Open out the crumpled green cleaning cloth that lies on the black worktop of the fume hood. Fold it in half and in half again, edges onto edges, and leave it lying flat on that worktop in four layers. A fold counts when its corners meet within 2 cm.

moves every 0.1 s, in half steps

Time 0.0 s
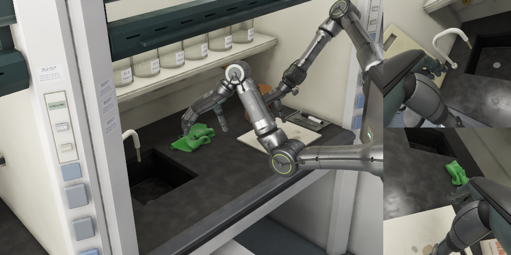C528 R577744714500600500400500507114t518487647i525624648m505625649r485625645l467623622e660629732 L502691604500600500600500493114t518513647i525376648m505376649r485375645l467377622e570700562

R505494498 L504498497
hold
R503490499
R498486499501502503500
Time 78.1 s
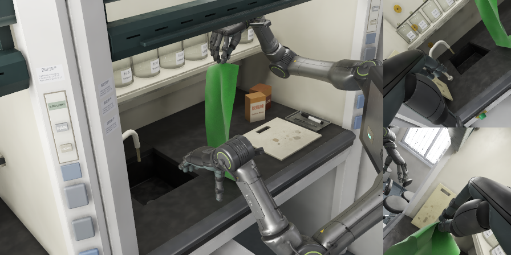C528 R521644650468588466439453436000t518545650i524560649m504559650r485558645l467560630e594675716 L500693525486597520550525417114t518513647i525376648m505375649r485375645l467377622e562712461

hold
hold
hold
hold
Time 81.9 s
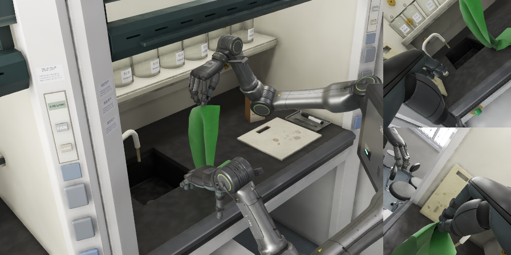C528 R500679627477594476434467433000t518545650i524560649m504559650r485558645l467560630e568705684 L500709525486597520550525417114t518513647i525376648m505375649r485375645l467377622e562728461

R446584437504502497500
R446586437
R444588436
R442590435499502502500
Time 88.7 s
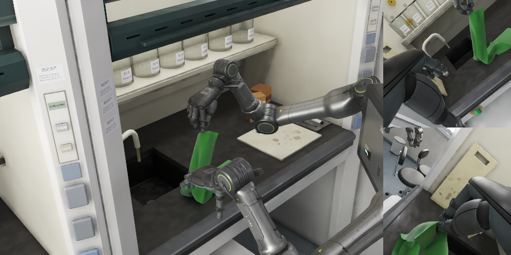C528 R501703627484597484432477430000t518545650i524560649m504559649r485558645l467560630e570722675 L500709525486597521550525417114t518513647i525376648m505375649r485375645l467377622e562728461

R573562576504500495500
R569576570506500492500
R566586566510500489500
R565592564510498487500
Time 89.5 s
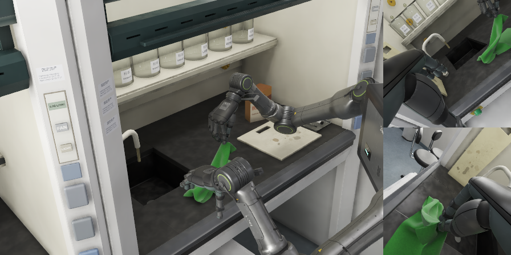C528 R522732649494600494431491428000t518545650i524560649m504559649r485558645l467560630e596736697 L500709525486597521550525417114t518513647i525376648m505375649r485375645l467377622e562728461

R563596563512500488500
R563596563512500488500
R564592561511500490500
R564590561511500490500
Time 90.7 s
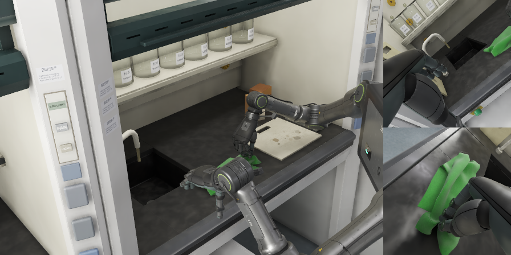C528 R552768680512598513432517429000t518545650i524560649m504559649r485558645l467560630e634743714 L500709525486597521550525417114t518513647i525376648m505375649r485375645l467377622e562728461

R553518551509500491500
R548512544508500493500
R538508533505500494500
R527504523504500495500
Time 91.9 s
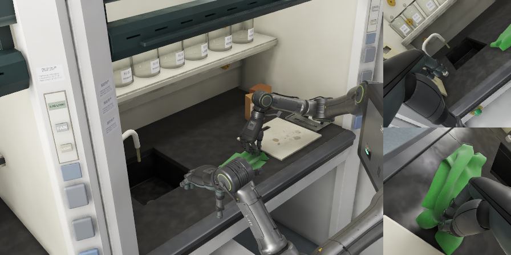C528 R560771689517597518433524430000t518545650i524560649m504559649r485558645l467560630e643738720 L500709525486597520550525417114t518513647i525376648m505375649r485375645l467377622e562728462

R498500495
hold
hold
R501498498
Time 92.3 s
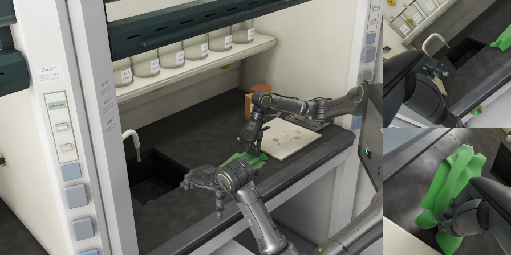C528 R560771688517597518433524430000t518545650i524560649m504559649r485558645l467560630e643738719 L500709525486597520550525417114t518513647i525376648m505375649r485375645l467377622e562728462

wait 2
R499490497
R498482495499500502500
R495468491496498503500
R493456488496498505500
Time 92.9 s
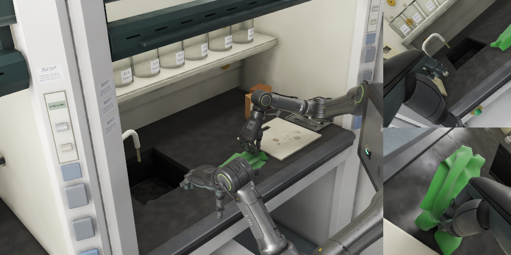C528 R559769688516597517433524430000t518545650i524560649m504559649r485558645l467560630e642737720 L500709525486597520550525417114t518513647i525376648m505375649r485375645l467377622e562728462

R486440482493496506500
R478428476492498507500
R471418469491498509500
R465414462491498509500
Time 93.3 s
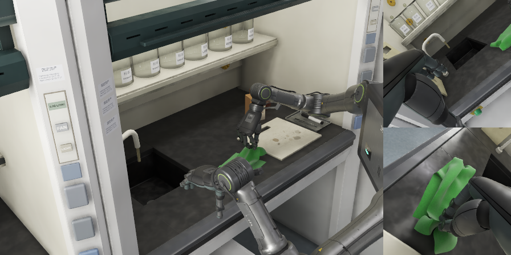C528 R556759685512598513433518428000t518545650i524560649m504559649r485558645l467560630e638732722 L500709525486597520550525417114t518513647i525376648m505375649r485375645l467377622e562728462

R462410458489498510500
R459410456489498510500
R459408456488498512500
R457408456488498512500
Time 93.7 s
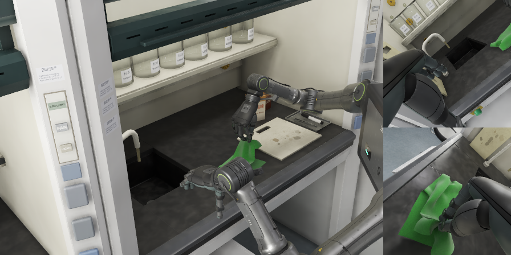C528 R549745678507599508433510426000t518545650i524560649m504559649r485558645l467560630e629727723 L500709525486597520550525417114t518513647i525376648m505375649r485375645l467377622e562728462

R458408454486498511500
R456408453487500509500
R455406450489500510500
R453406449489500510500
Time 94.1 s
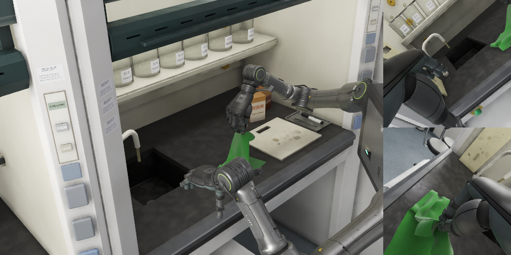C528 R541731670501600500433501426000t518545650i524560649m504559649r485558645l467560630e619723721 L500709525486597520550525417114t518513647i525376648m505375649r485375645l467377622e562728462

R450404446489498510500
R450404446489498510500
R450402446490498511500
R454402448490498511500
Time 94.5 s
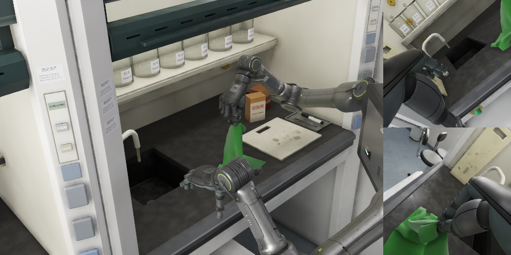C528 R532715661496600494434493425000t518545650i524560649m504559649r485558645l467560630e605718715 L500709525486597520550524417114t518513647i525376648m505375649r485375645l467377622e562728462

R459400455491498509500
R468398465492498507500
R477394478493500506500
R487392490495500506500
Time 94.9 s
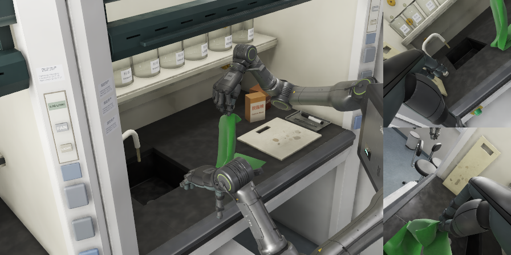C528 R526699655491599490435486425000t518545650i524560649m504559649r485558645l467560630e594711710 L500709525486597520550525417114t518513647i525376648m505375649r485375645l467377622e562728461

R496390498496500505500
R503390504496500505500
R508394511496500505500
R515398516493500506500
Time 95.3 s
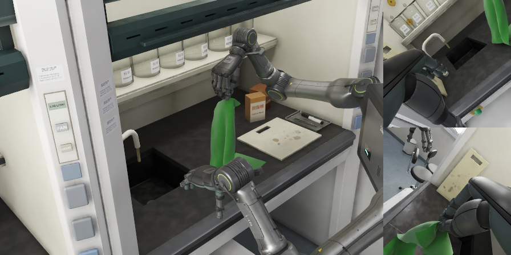C528 R525684655489599487436483425000t518545650i524560649m504559649r485558645l467560630e589699711 L500709525486597520550525417114t518513647i525376648m505375649r485375645l467377622e562728461

R524404524492500507500
R529408531489500508500
R531412532489500510500
R529416531489500510500
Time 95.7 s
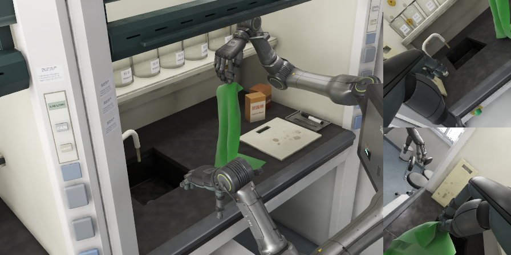C528 R528667660485597482437476426000t518545650i524560649m504559649r485558645l467560630e593688716 L500709525486597521550525417114t518513647i525376648m505375649r485375645l467377622e562728461

R526420525489500508500
R520424518491500509500
R516430512492500507500
R512438508493500506500
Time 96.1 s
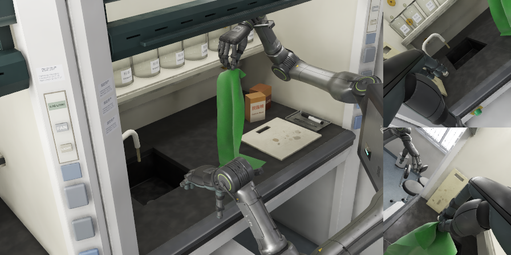C528 R532654663480595477438469428000t518545650i524560649m504559649r485558645l467560630e597679720 L500709525486597521550525417114t518513647i525376648m505375649r485375645l467377622e562728461

R508452506494502504500
R507466503
hold
R503490499499500502500
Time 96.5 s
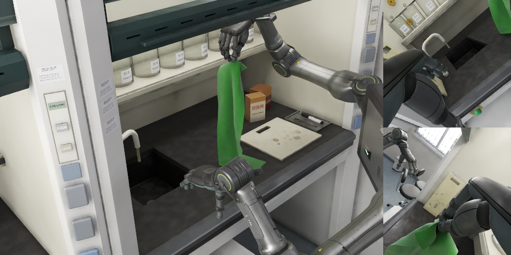C528 R532648664478594474438466429000t518545650i524560649m504559649r485558645l467560630e598676720 L500709525486597521550525417114t518513647i525376648m505375649r485375645l467377622e562728461

hold
hold
R504498497
hold
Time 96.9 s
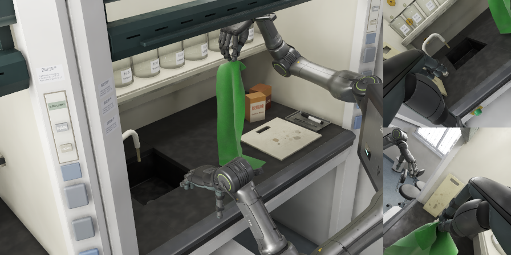C528 R532648664478594474438466429000t518545650i524560649m504559649r485558645l467560630e598676720 L500709525486597520550525417114t518513647i525376648m505375649r485375645l467377622e562728461

hold
hold
R504498497
hold
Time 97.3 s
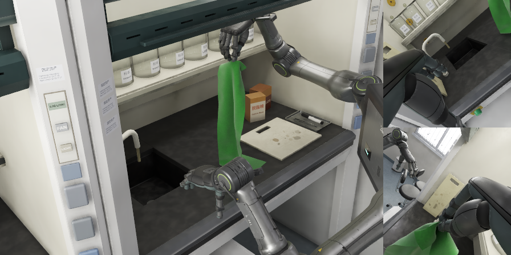C528 R532648664478594474438466429000t518545650i524560649m504559649r485558645l467560630e598676720 L500709525486597520550525417114t518513647i525376648m505375649r485375645l467377622e562728461

hold
hold
hold
hold
R504498497
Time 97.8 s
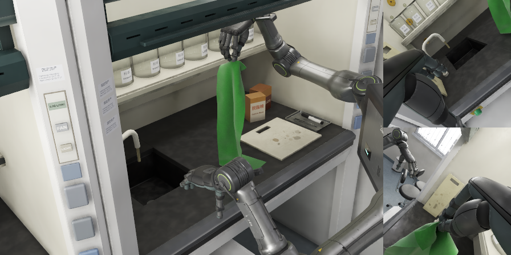C528 R532648664478594474438466429000t518545650i524560649m504559649r485558645l467560630e598676720 L500709525486597520550525417114t518513647i525376648m505375649r485375645l467377622e562728461

hold
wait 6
R499506493
R494516484
R482534472
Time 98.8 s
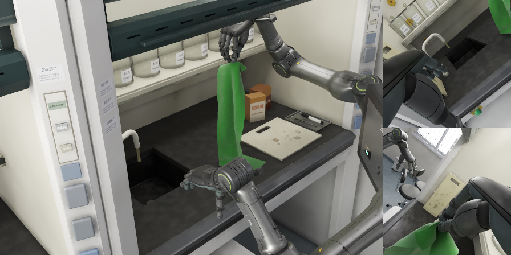C528 R532649663478594474438466429000t518545650i524560649m504559649r485558645l467560630e598677720 L500709525486597520550525417114t518513647i525376648m505375649r485375645l467377622e562728461

R471550458
R461566446500502500500
R456578438
R452584433
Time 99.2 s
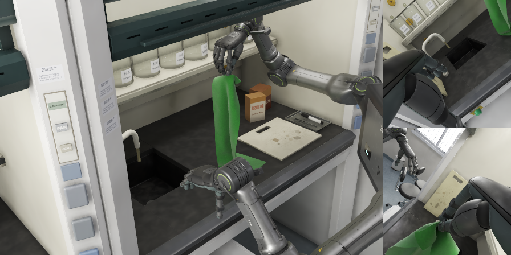C528 R525661655478594474438466430000t518545650i524560649m504559649r485558645l467560630e592685716 L500709525486597520550525417114t518513647i525376648m505375649r485375645l467377622e562728462

R453586431
R451586431
R451584431
R449584430
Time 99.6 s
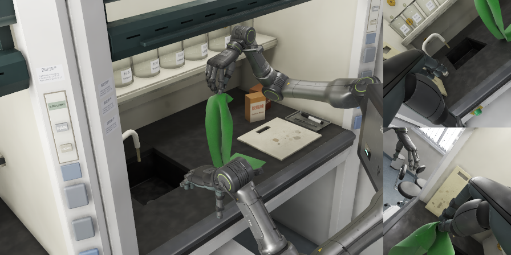C528 R516675644478594474437466430000t518545650i524560649m504559649r485558645l467560630e584699706 L500709525486597520550525417114t518513647i525376648m505375649r485375645l467377622e562728461

R449584430
R449584430
R449584430
R448584432
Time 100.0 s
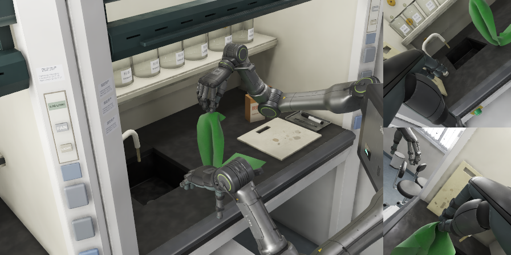C528 R508689633478594474438466430000t518545650i524560649m504559649r485558645l467560630e578712694 L500709525486597520550525417114t518513647i525376648m505375649r485375645l467377622e562728461

R450582432
R453578436
R458570443
R468552454
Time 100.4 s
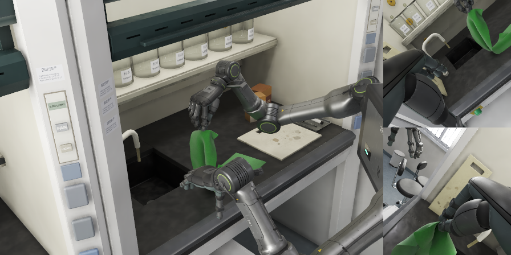C528 R499702623478594474438466430000t518545650i524560649m504559649r485558645l467560630e574723680 L500709525486597520550525417114t518513647i525376648m505375649r485375645l467377622e562728461

R479536468
R491520482
hold
hold
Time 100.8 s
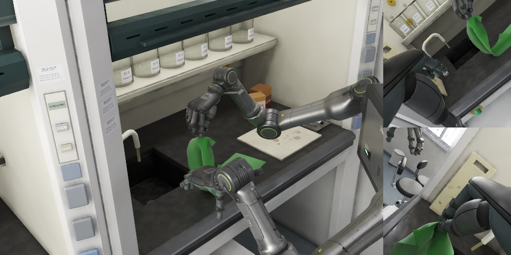C528 R497705620478594474438466430000t518545650i524560649m504559649r485558645l467560630e573727674 L500709525486597521550525417114t518513647i525376648m505375649r485375645l467377622e562728461

R502498501
R502496501500502500500
hold
hold
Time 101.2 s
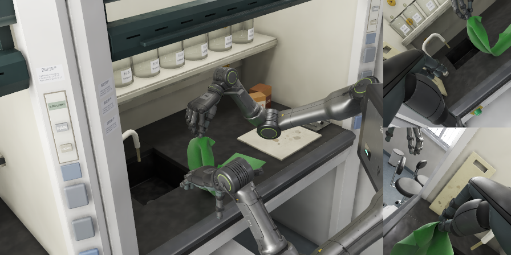C528 R497705620478594475437466430000t518545650i524560649m504559649r485558645l467560630e573727674 L500709525486597521550525417114t518513647i525376648m505375649r485375645l467377622e562728461

R503498499
hold
hold
hold
hold
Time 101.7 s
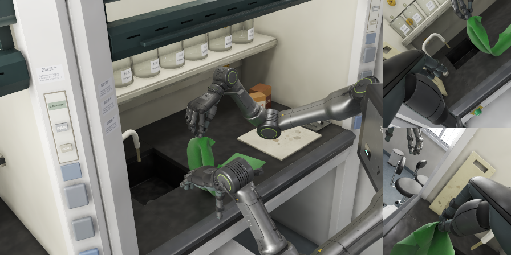C528 R497705620478594475437466430000t518545650i524560649m504559649r485558645l467560630e573728674 L500709525486597521550525417114t518513647i525376648m505375649r485375645l467377622e562728461

hold
hold
hold
hold
hold
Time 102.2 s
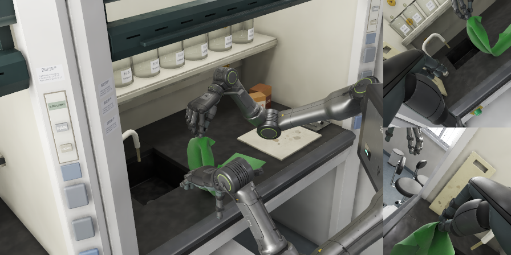C528 R497705620478594475437466430000t518545650i524560649m504559649r485558645l467560630e573728674 L500709525486597521550525417114t518513647i525376648m505375649r485375645l467377622e562728461

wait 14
R504490502
R505478503
R508460506
R509444509
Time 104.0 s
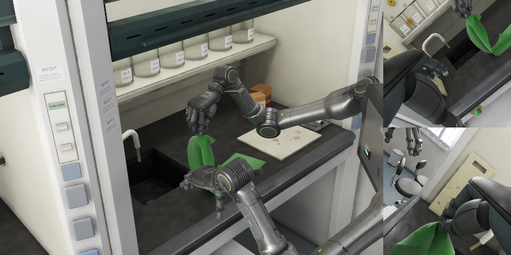C528 R497703620478594475437466430000t518545650i524560649m504559649r485558645l467560630e572726675 L500709525486597521550525417114t518513647i525376648m505375649r485375645l467377622e562728461

R513426510
R515412511
R516404514
R516402514
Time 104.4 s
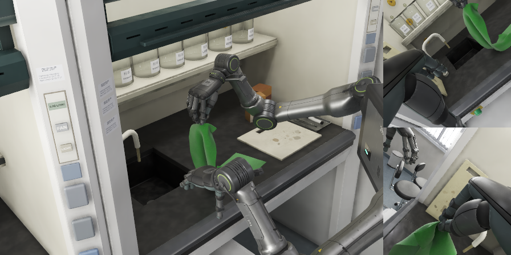C528 R499691622477594475437466430000t518545650i524560649m504559649r485558645l467560630e569716678 L500709525486597521550525417114t518513647i525376648m505375649r485375645l467377622e562728461

R516402514
R515404511
R515410511
R513420510
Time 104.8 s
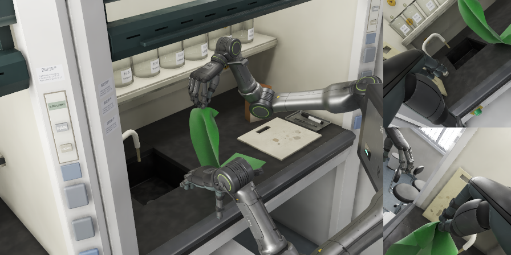C528 R501675624478594475437466430000t518545650i524560649m504559649r485558645l467560630e566704680 L500709525486597521550525417114t518513647i525376648m505375649r485375645l467377622e562728461

R511438510
R508456506
hold
R504486502
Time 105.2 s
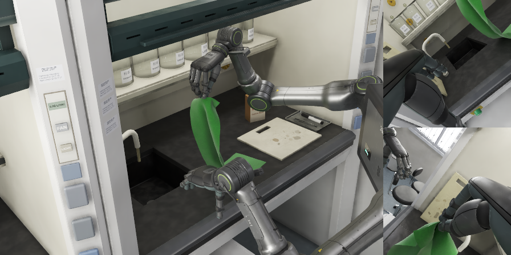C528 R502667625478594475437466430000t518545650i524560649m504559649r485558645l467560630e565697681 L500709525486597521550525417114t518513647i525376648m505375649r485375645l467377622e562728461

hold
hold
hold
hold
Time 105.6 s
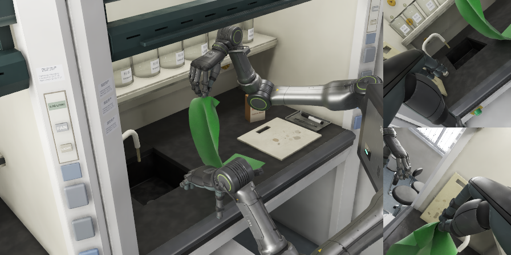C528 R502667625478594475437466430000t518545650i524560649m504559649r485558645l467560630e565696681 L500709525486597521550525417114t518513647i525376648m505375649r485375645l467377622e562728461

hold
hold
R502498501
hold
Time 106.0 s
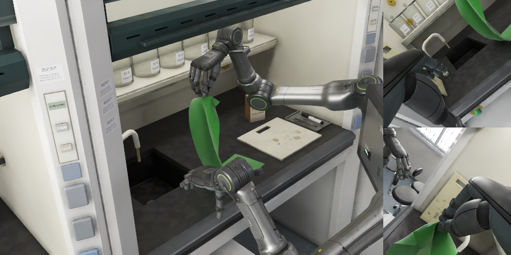C528 R502667625478594475437466430000t518545650i524560649m504559649r485558645l467560630e565696681 L500709525486597521550525417114t518513647i525376648m505375649r485375645l467377622e562728461

hold
hold
hold
hold
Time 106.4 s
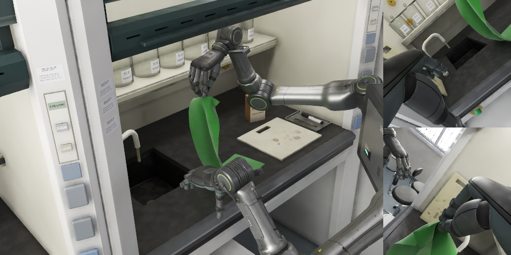C528 R502667625478594475437466430000t518545650i524560649m504559649r485558645l467560630e565696681 L500709525486597521550525417114t518513647i525376648m505375649r485375645l467377622e562728461

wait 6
R497504496
R491510491
R477520483
R466530473
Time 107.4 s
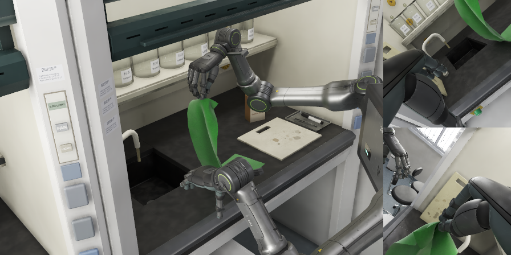C528 R500668625477594475437466430000t518545650i524560649m504559649r485558645l467560630e564697680 L500709525486597521550525417114t518513647i525376648m505375649r485375645l467377622e562728461

R453540463500502500500
R445548457
R442554453499504502500
R443558451
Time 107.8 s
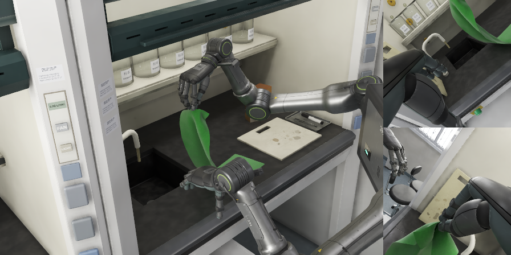C528 R490677617478594475436466431000t518545650i524560649m504559649r485558645l467560630e561702671 L500709525486597521550525417114t518513647i525376648m505375649r485375645l467377622e562728461

R448560451
R450562452498502504500
R450562450
R450566450498502504500
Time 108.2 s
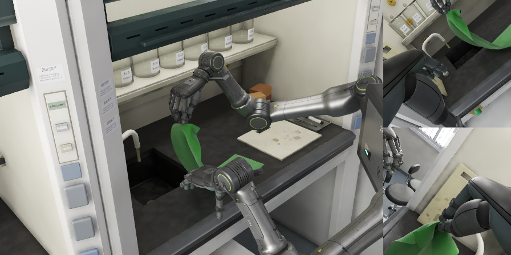C528 R482687609477594474436465432000t518545650i524560649m504559649r485558645l467560630e560709662 L500709525486597521550525417114t518513647i525376648m505375649r485375645l467377622e562728461

R451566449498502504500
R452566451498502504500
R454564452498502504500
R454564452498502504500
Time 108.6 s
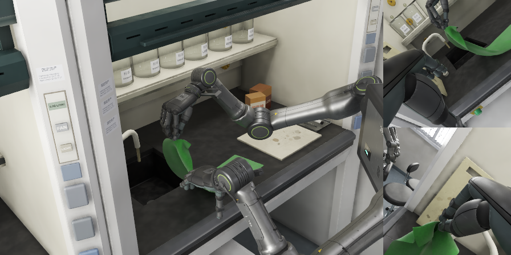C528 R473698601475593473436464433000t518545650i524560649m504559649r485558645l467560630e559715653 L500709525486597521550525417114t518513647i525376648m505375649r485375645l467377622e562728461

R458566452497504505500
R460568453
R462568454499504506500
R464568454499504506500
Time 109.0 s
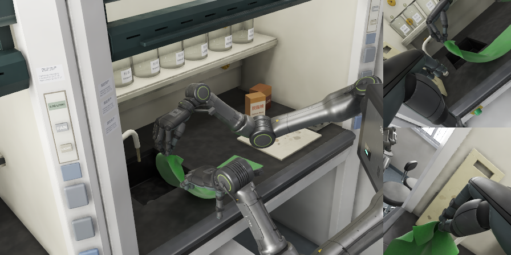C528 R466709593473593473435462434000t518545650i524560649m504559649r485558645l467560630e560720644 L500709525486597521550525417114t518513647i525376648m505375649r485375645l467377622e562728461

R466568455500504509500
R466568455500506509500
R468568456
R468568456499506506500
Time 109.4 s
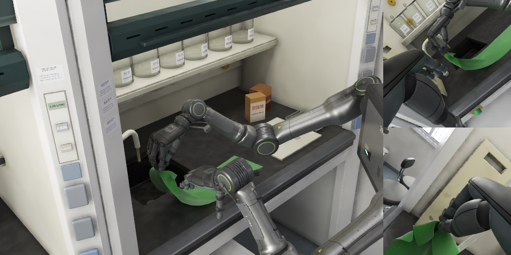C528 R460721586469592474435460435000t518545650i524560649m504559649r485558645l467560630e561724637 L500709524486597521550525417114t518513647i525376648m505375649r485375645l467377622e562728461

R469568457499506506500
R471570458498506508500
R474570461500506509500
R475570464500508509500
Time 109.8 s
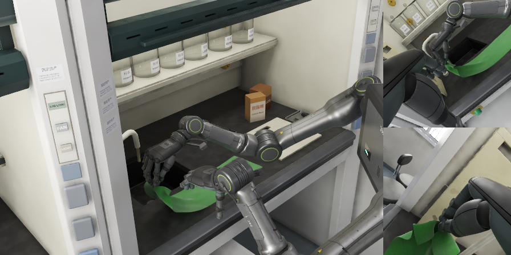C528 R454732579465590475435457437000t518545650i524560649m504559649r485558645l467560630e563728630 L500709524486597521550525417114t518513647i525376648m505375649r485375645l467377622e562728461

R478570463500508509500
R479570464499508511500
R479570464499508511500
R479570466499508511500
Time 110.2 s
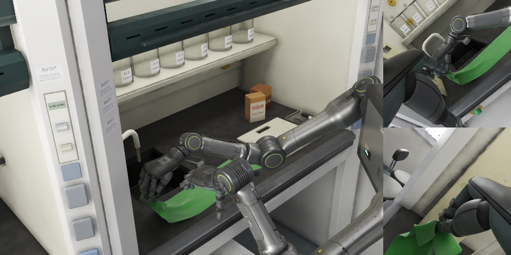C528 R450743573460589476434455440000t518545650i524560649m504559649r485558645l467560630e565732624 L500709524486597521550525417114t518513647i525376648m505375649r485375645l467377622e562728461

R480568467498508508500
R483566470498506508500
R484562473498506508500
R486558478498506508500
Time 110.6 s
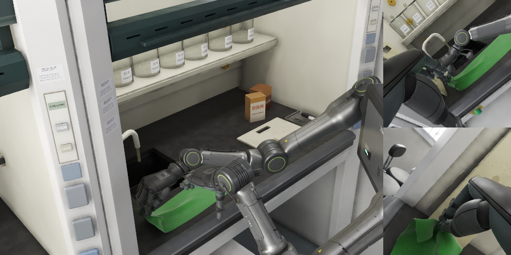C528 R446755567455587478434451443000t518545650i524560649m504559649r485558645l467560630e567733619 L500709524486597521550525417114t518513647i525376648m505375649r485375645l467377622e562728461

R488556479498506508500
R490554480499506506500
R491548482499506506500
R493542486499506506500
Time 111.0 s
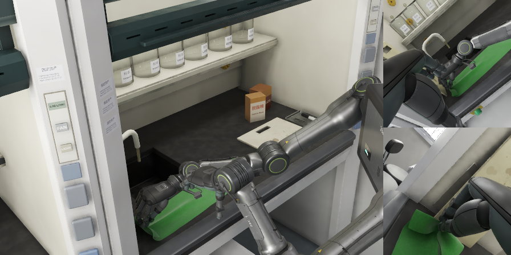C528 R443764564452585479434449445000t518545650i524560649m504559649r485558645l467560630e567732615 L500709524486597521550525417114t518513647i525376648m505375649r485375645l467377622e562728461

R496530489
R500520491500504504500
R502508496
hold
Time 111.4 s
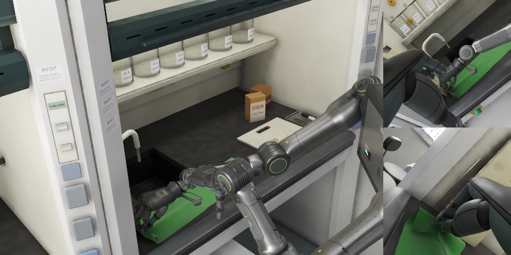C528 R442768563450584479434447447000t518545650i524560649m504559649r485558645l467560630e567731613 L500709524486597521550525417114t518513647i525376648m505375649r485375645l467377622e562728461

hold
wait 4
R508494502
hold
hold
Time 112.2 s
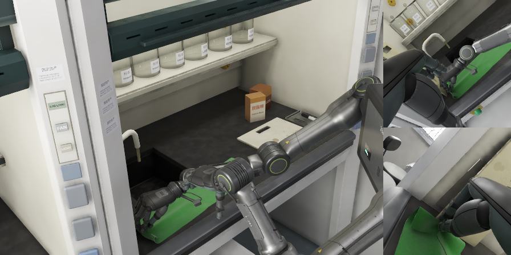C528 R442768563450584480434447447000t518545650i524560649m504559649r485558645l467560630e567732613 L500709524486597521550525417114t518513647i525376648m505375649r485375645l467377622e562728461

hold
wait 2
R509486504500498500500
R512476508499496497500
R518458513
